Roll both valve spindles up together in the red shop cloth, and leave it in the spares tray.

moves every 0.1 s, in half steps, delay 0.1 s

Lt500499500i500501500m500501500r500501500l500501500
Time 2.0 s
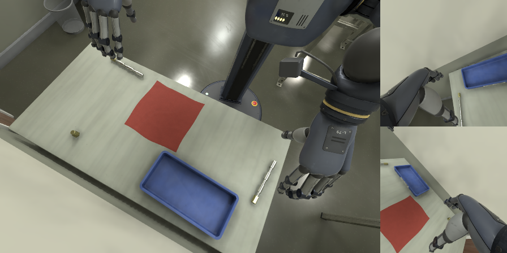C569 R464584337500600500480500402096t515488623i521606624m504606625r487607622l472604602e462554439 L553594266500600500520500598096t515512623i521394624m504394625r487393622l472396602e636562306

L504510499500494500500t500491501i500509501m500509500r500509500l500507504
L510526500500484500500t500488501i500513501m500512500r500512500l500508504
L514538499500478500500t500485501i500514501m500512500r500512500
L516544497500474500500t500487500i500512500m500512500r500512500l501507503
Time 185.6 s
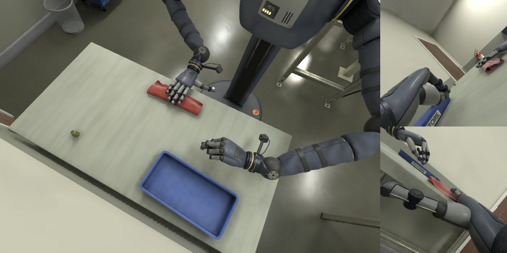C569 R499679348471576442466435432096t622502532i526644597m504653602r482645597l460625582e483640461 L519652289419556517551582473000t515457625i524450625m506451625r490459562l478460556e635608290

R504504507
R504506509
R505506511
R507504515
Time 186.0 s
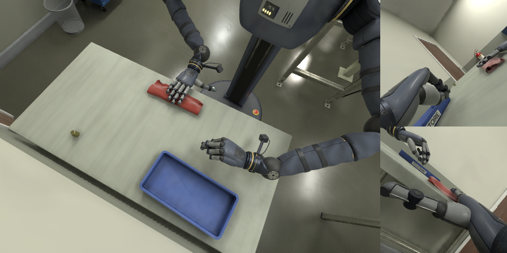C569 R500680349471576442466435432096t622502532i526644596m504653602r482646597l460625582e483639462 L519652289419556517551582473000t515457625i524450625m506451625r490459562l478460556e635608290

R510504518
R510504518
R511504520
R511506520
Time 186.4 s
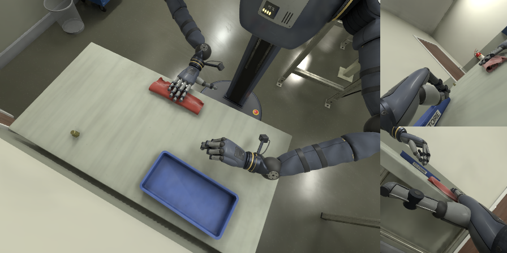C569 R502680352471576442466435431096t622502532i526644596m504653602r482646596l460624583e484638465 L519653289419556517551582473000t515457625i524450625m506451625r490459562l478460556e635608290

R509504521
R509502523
R509502521
R507502513
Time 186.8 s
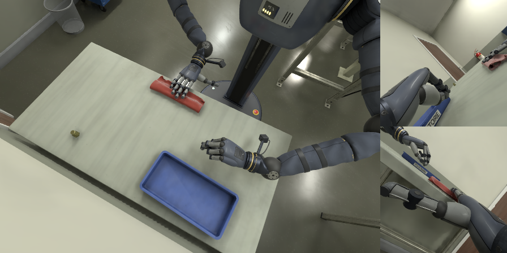C569 R504680356472577442466436431096t622502532i527645595m504654601r482646596l461623585e484637468 L519653289419556517551582473000t515457625i524450625m506451625r490459562l478460556e635608290

hold
hold
hold
hold
hold
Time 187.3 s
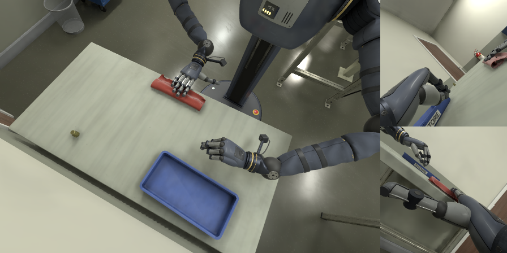C569 R504680357471577442466436432096t622502532i526645595m504654601r482646596l461623585e484637468 L519653289419556517551582473000t515457625i524450625m506451625r490459562l478460556e635608290

hold
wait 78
R497482497
R493460489502500500500
R487448480507500496500e476488483
